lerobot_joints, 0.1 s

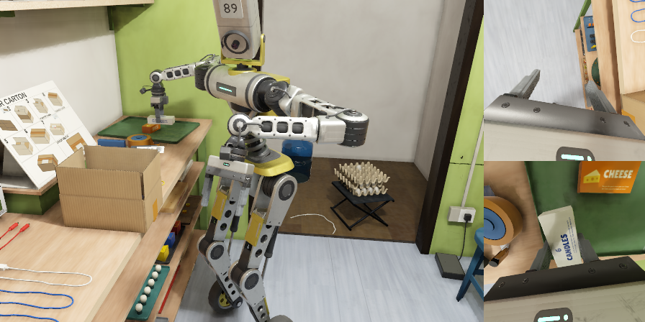R joints 89 135 -101 98 89 -78 6, 64 -633 103, 0 0 -100, -69 -73 0, 48. L joints 43 86 -42 124 66 -80 63, 407 398 179, 38 17 -91, 42 -91 1, 90. Torso joints 438. Base. Camera 917 1138 675, -57 -73 -38, -79 61 1
{"right_j1.pos": 89.0, "right_j2.pos": 135.1, "right_j3.pos": -101.1, "right_j4.pos": 97.7, "right_j5.pos": 88.9, "right_j6.pos": -78.4, "right_j7.pos": 6.2, "right_grip.pos": 43, "left_j1.pos": 43.1, "left_j2.pos": 86.1, "left_j3.pos": -42.2, "left_j4.pos": 123.9, "left_j5.pos": 66.5, "left_j6.pos": -80.2, "left_j7.pos": 62.9, "left_grip.pos": 82, "t1.pos": 437.8, "forward.pos": 0.0, "left.pos": 0.0, "turn_left.pos": 0.0}

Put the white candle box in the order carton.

{"right_j1.pos": 86.7, "right_j2.pos": 132.1, "right_j3.pos": -94.5, "right_j4.pos": 98.4, "right_j5.pos": 91.0, "right_j6.pos": -82.9, "right_j7.pos": 3.6, "right_grip.pos": 38, "left_j1.pos": 43.1, "left_j2.pos": 86.1, "left_j3.pos": -42.2, "left_j4.pos": 123.9, "left_j5.pos": 66.5, "left_j6.pos": -80.2, "left_j7.pos": 62.8, "left_grip.pos": 82, "t1.pos": 437.7, "forward.pos": 0.0, "left.pos": 0.0, "turn_left.pos": 0.0}
